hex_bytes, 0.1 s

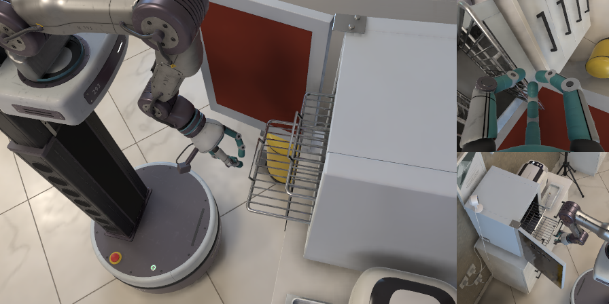R -57 737 420, 61 77 -20, -16 36 92, 13, tips 0 -18 122, 10 6 121, -10 6 121. Camera 890, -9 86 51, 99 10 0

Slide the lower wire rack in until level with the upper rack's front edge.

805806800800800800FFF8008587D67967C77BF86A7C77BF
